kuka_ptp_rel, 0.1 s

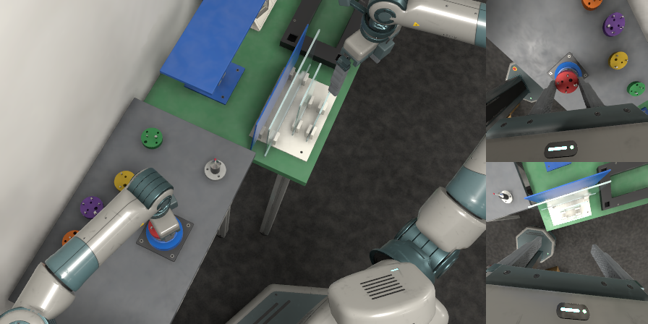R joints -11 128 26 109 -51 88 -149, 457 -417 300, 0 0 -100, 0 -100 0, 128. L joints 100 35 -90 118 -80 91 -16, 509 125 109, 0 0 -100, 99 -16 0, 57. Torso joints 654. Base. Camera 173 246 1373, 25 -28 -93, -65 -75 5

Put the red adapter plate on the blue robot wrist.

L: PTP_REL {A1 -0.05, A2 -0.04, A3 -0.08, A4 0.11, A5 -0.27, A6 -0.03, A7 0.28}
L: GRIP(45.8)
